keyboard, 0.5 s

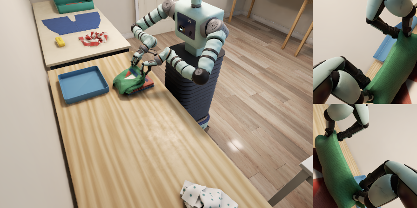R -145 732 1133, -44 87 -24, -47 -45 -76, 0, tips 15 26 104, 18 39 104, 4 37 105. L -79 731 1031, -40 87 -28, 86 47 22, 2, tips 7 -24 103, 18 -37 103, 3 -40 106. Base. Camera 851, 1 69 72, 100 -1 0

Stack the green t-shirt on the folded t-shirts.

R> d21 f34 w13 k2 j3 L> d21 f33 w13 k2 j3 x2
